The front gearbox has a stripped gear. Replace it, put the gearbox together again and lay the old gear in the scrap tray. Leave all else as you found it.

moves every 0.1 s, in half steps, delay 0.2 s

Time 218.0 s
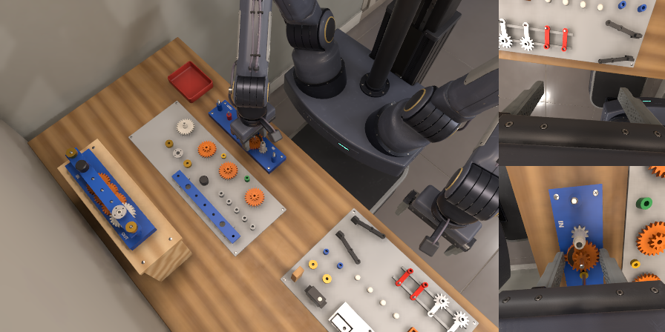C566 R486744375500600500426500433050e492646442 L574711303500600500429500571110e621643365

R502488501
R502488501
R501486503
R501486503
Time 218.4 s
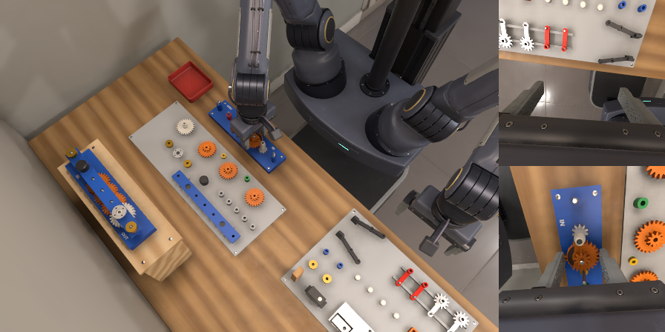C566 R486742375500600500426500433050e493645443 L574711303500600500429500571110e621643365

R502488501
R502488501
R501488503
R501488503
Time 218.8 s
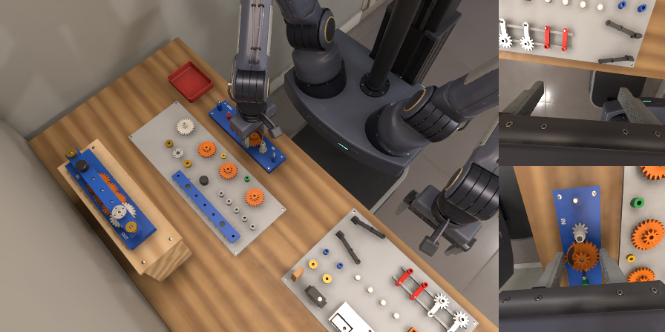C566 R486740375500600500426500433050e493645444 L574711303500600500429500571110e621643365

R501488503
R502488501
R502488501
R501488503
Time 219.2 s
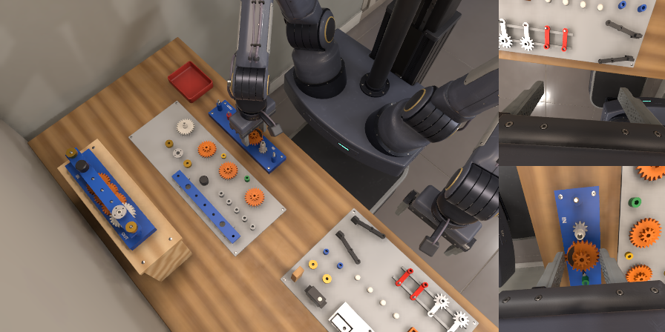C566 R486737375500600500426500433050e494645445 L574711303500600500429500571110e621643365

R501486503
R501488503
R500488500
R500488500
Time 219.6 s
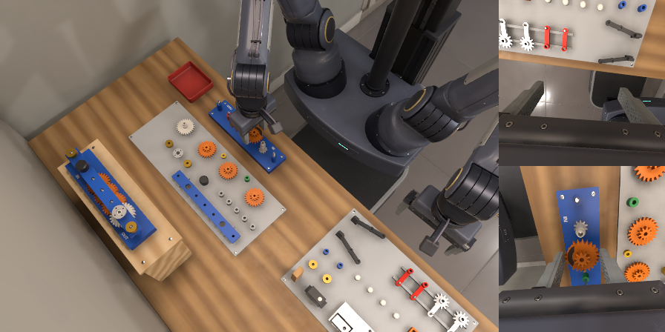C566 R486735375500600500426500433050e494644446 L574711303500600500429500571110e621643365

R501486503
R501488503
R502490501
R500492500
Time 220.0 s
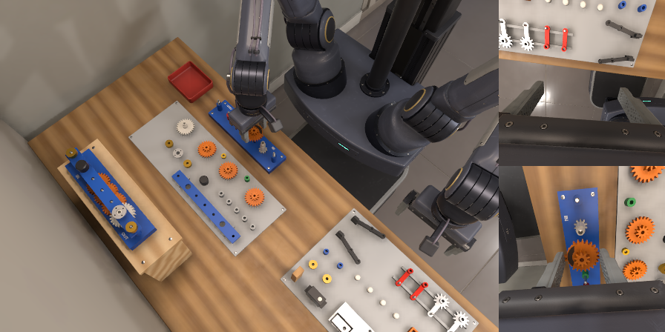C566 R486733375500600500426500433050e495644447 L574711303500600500429500571110e621643365

hold
hold
hold
R487496518500508500500
R471492534500518500500
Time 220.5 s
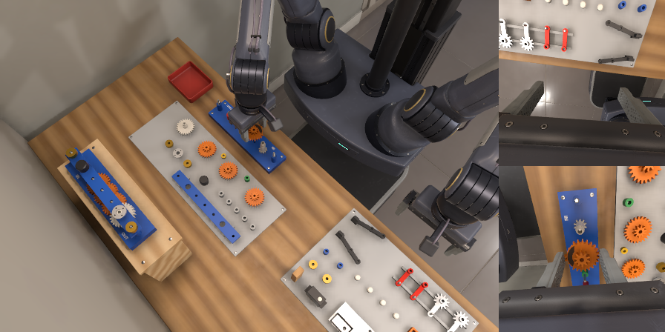C566 R486732375500600500426500433050e495644447 L574711303500600500429500571110e621643365

R458492549498528499500
R451494557500532500500
R446496561500534500500
R447500560500534500500
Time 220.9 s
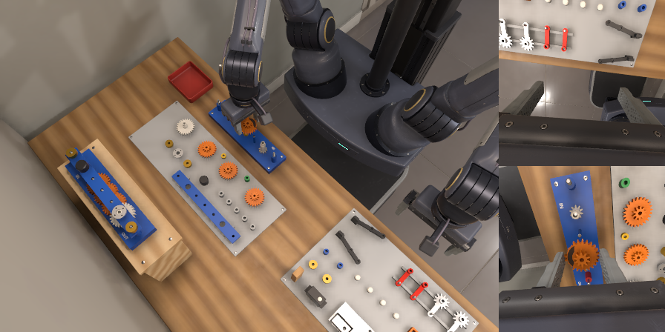C566 R479731382500600499417500444050e496644454 L574711303500600500429500571110e621643365

R446500561500536500500
R448500562502536501500
R448500562502534501500
R449500561500534500500
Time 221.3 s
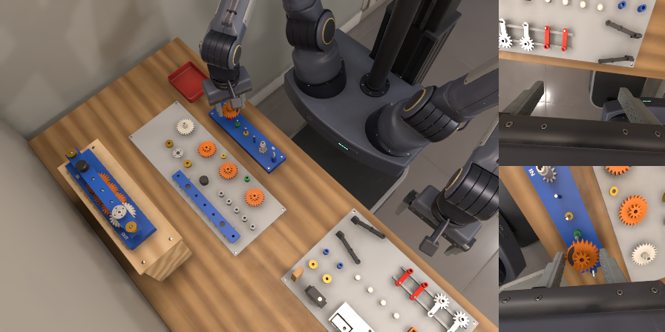C566 R467731396501600499405500470050e499643461 L574711303500600500429500571110e621643365

R447500560500534500500
R447500560500536500500
R447498560502536501500
R446498561502536501500
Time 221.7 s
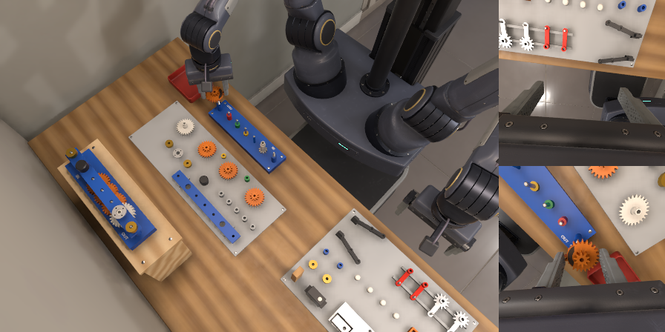C566 R457731407501600499400501492050e500643465 L574711303500600500429500571110e621643365

R449500561500534500500
R449502561499534502500
R455510555499532502500
R462522545502530501500
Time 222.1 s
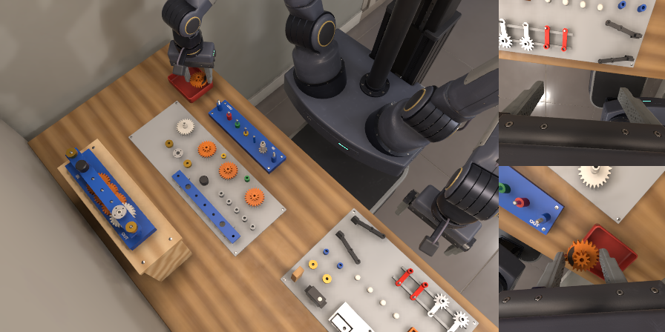C566 R446731419501600499402501517050e500644467 L574711303500600500429500571110e621643365

R478548526502522501500
R490566510500514500500
R499562502500508500500
R502544501500506500500
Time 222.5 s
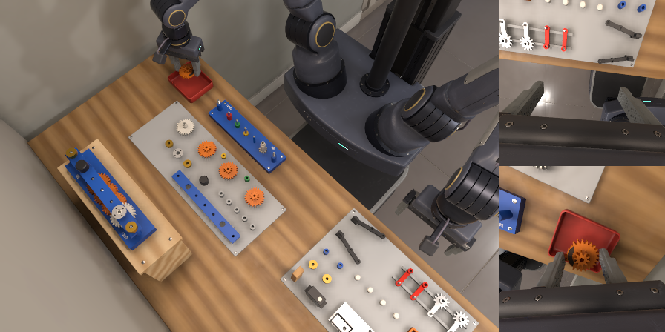C566 R439738426500600500406500535050e496644464 L574711303500600500429500571110e621643365

R502526501
R502516501
R502508501
R502504501
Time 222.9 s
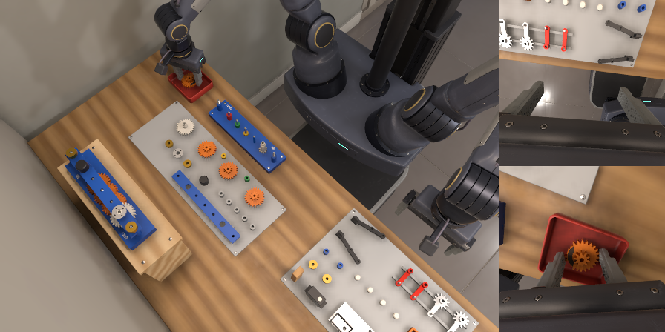C566 R439747427500600500408501539050e493645461 L574711303500600500429500571110e621643365

hold
R502500501
hold
hold
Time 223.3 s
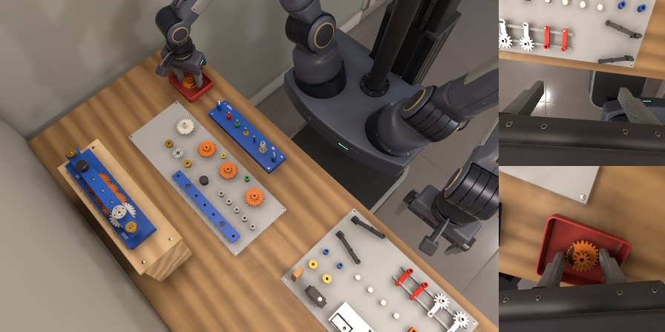C566 R439748427500600500408500539050e493645461 L574711303500600500429500571110e621643365

hold
hold
R503498499
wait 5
R502500501
R502502501
hold
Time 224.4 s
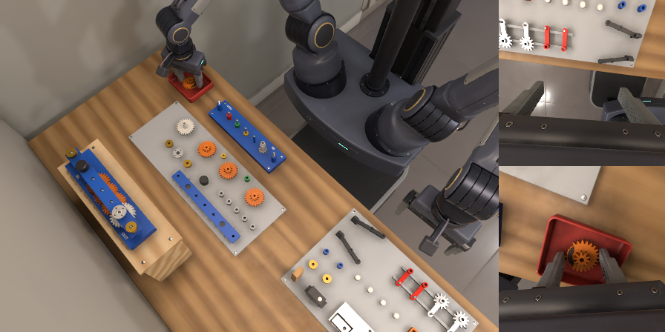C566 R439748426500600500408500539050e493645461 L574711303500600500429500571110e621643365

R501502503
hold
R502502501
hold
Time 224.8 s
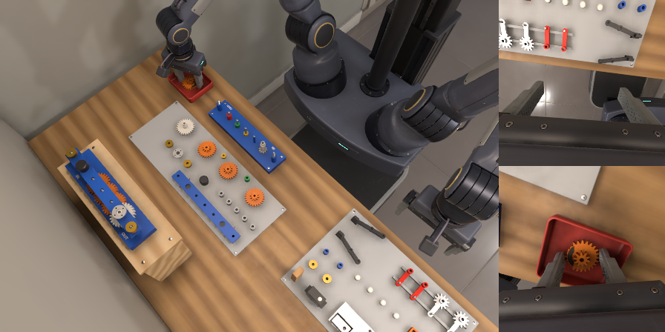C566 R439749426500600500408500539050e493646461 L574711303500600500429500571110e621643365

R502502501
R502498501
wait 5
R500500500499500502514
R500500500499500502509
hold
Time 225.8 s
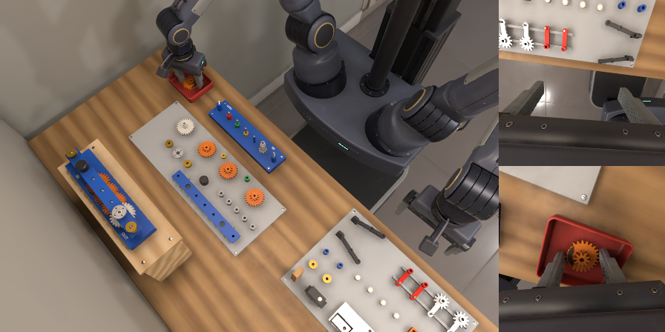C566 R439749426500600500408500539050e493646461 L574711303500600500429500571110e621643365

hold
hold
hold
hold
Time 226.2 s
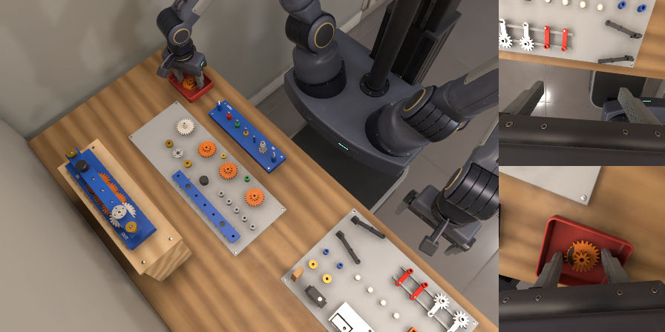C566 R439749426500600499408500539059e493646461 L574711303500600500429500571110e621643365

hold
R501476503
R502454501500500500503
R503440490500496500500
R503440474500490500492
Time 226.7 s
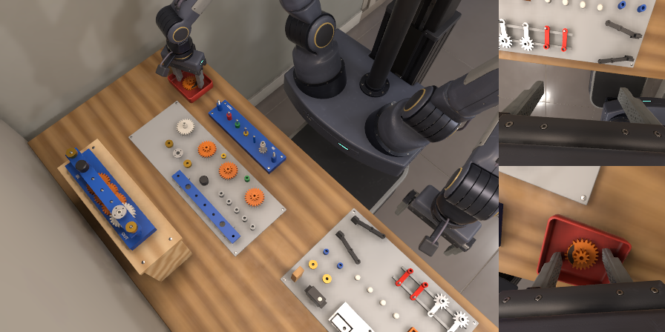C566 R439745426500600499408500539059e495645463 L574711303500600500429500571110e621643365

R502446453500482500500
R505460436500474500486
R513474425501470498500
R524484422500468500500
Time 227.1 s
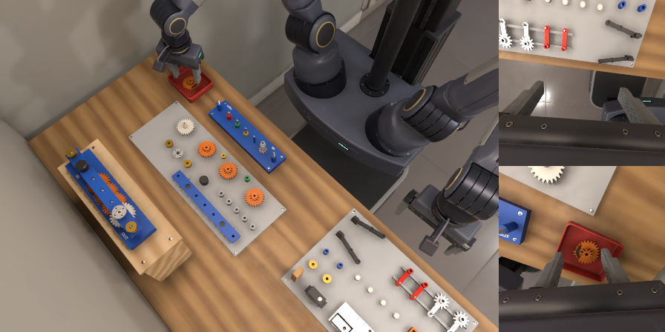C566 R439734417500600499404500527048e496644462 L574711303500600500429500571110e621643365

R534494420500466500500
R537498424500464500496
R538500425500464500500
R538500425498466499500
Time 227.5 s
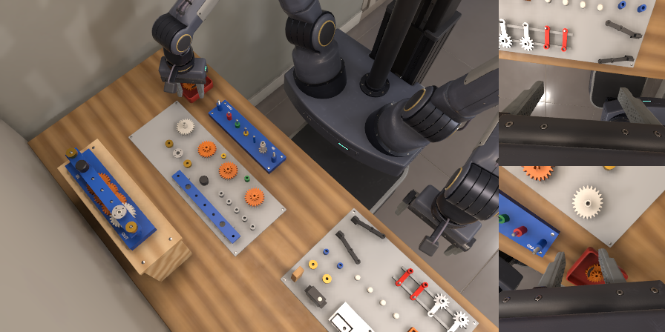C566 R445732401500600500400500503044e493645456 L574711303500600500429500571110e621643365

R539502423498466499500
R539502423499466502496
R540502422499464502500
R537500424498466499500
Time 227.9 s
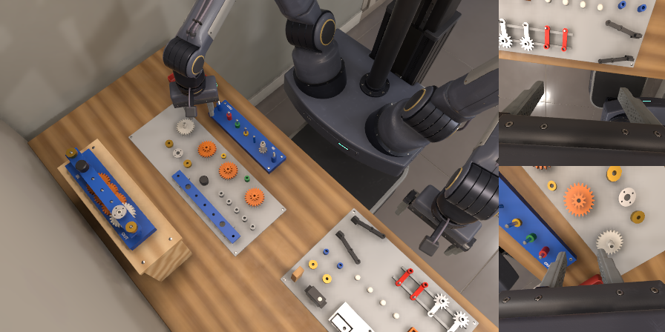C566 R454733382500600500403500475040e490646448 L574711303500600500429500571110e621643365

R538500422498464499500
R539500423500464500495
R538502425500466500500
R537508427500468500500
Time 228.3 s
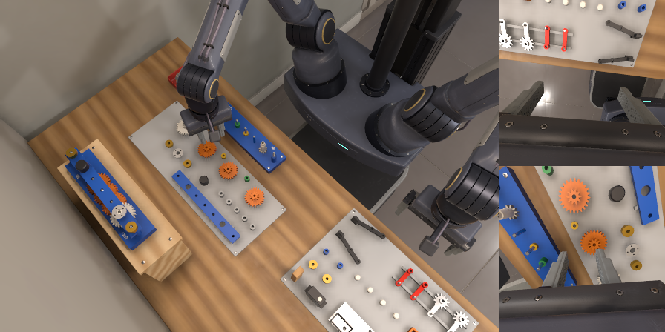C566 R461733368500600500411500454035e487649438 L574711303500600500429500571110e621643365

R531526442498476499500
R523542460497484501500
R514544480
R508536491500498500503
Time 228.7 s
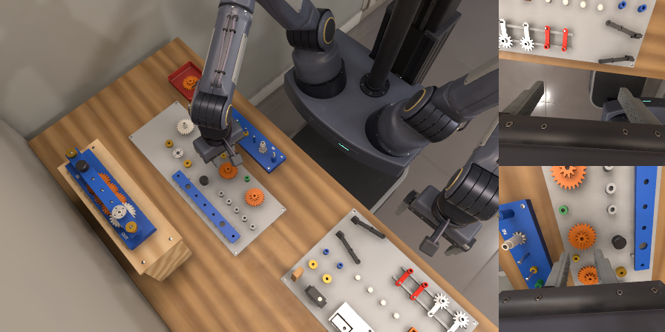C566 R467738355501600500421500438035e485653427 L574711303500600500429500571110e621643365

R501524498
R500516500
R501508503
R501504503499500502496
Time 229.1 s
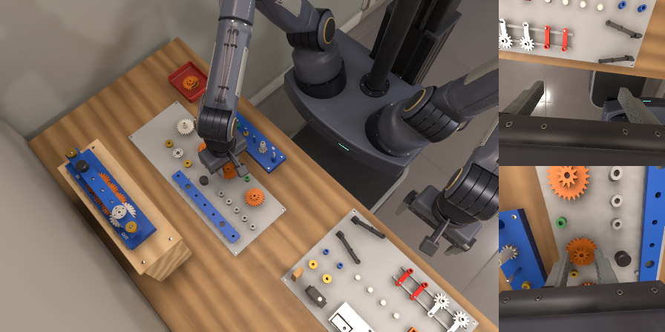C566 R468744354501600500422501438038e484654424 L574711303500600500429500571110e621643365

hold
hold
R501498503498500499506
hold
